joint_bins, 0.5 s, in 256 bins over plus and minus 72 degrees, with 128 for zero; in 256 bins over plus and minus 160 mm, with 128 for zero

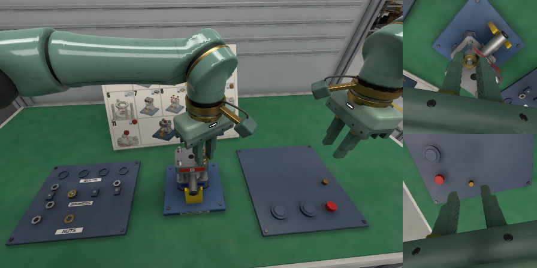R joints 125 59 -105 110 -113 111 -81, 469 -295 142, 0 0 -100, 100 8 0, 30. L joints 115 11 -96 94 -109 104 -96, 460 -7 120, 0 1 -100, -57 82 0, 19. Torso joints 260. Base. Camera 183 0 434, 75 0 -67, 0 -100 0

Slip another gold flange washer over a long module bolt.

128 128 128 128 128 128 128 69 127 128 127 129 127 127 129 30 128 128 128 128
